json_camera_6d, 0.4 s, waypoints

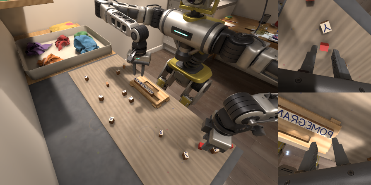R -3 -105 680, -2 68 73, -98 -18 13, 31. L 242 180 453, -2 68 73, -45 65 -61, 31. Base. Camera 513, 2 -68 -73
{"right": {"position": [-0.003, -0.105, 0.680], "rotation": [-0.220, 0.709, -0.669, -0.975, -0.176, 0.135], "gripper": 0.031}, "left": {"position": [0.242, 0.180, 0.453], "rotation": [0.894, 0.337, -0.294, -0.447, 0.651, -0.613], "gripper": 0.031}, "base": [0.000, 0.000, 0.000]}

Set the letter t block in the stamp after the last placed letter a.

{"right": {"position": [-0.038, -0.147, 0.718], "rotation": [-0.655, 0.545, -0.523, -0.755, -0.489, 0.436], "gripper": 0.031}, "left": {"position": [0.242, 0.180, 0.453], "rotation": [0.895, 0.337, -0.294, -0.447, 0.651, -0.613], "gripper": 0.031}, "base": [0.000, 0.000, 0.000]}
